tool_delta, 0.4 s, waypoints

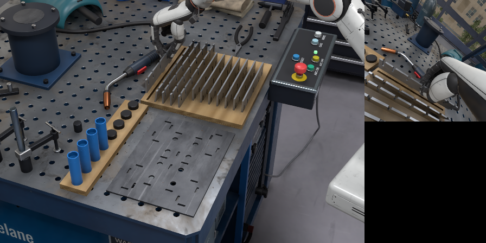R -49 1038 1626, -3 100 1, -93 -4 38, 0, tips 21 56 176, 34 76 178, 9 76 178, -14 58 82, -30 58 74. Base. Camera 1129, 0 63 77, 100 0 0

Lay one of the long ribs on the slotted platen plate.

R499500494500500500500t503526489i497487495m499488494r499502498l500500499 B500500500
